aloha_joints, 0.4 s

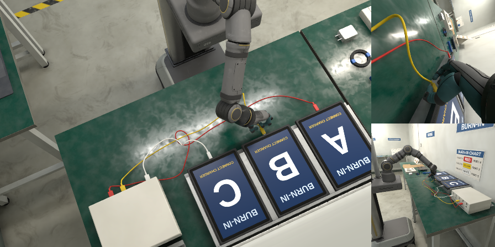R joints -6 52 -30 86 75 68 -157, 556 -15 820, 34 2 -94, -4 100 0, 10, tips 15 24 91, 14 56 91, 5 37 62. Torso joints 517. Base. Camera 868 -346 2081, -33 8 -94, 40 91 -7
[-0.101, 0.908, -0.516, 1.495, 1.302, 1.193, -2.733, 0.12, 0.015, 0.024, 0.091, 0.014, 0.056, 0.091, 0.005, 0.037, 0.062, 0.517, 0.000, 0.000, 0.000]

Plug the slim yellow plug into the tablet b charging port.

[-0.102, 0.907, -0.514, 1.501, 1.304, 1.189, -2.737, 0.04, 0.015, 0.028, 0.091, 0.016, 0.050, 0.092, 0.005, 0.037, 0.061, 0.517, 0.000, 0.000, 0.000]
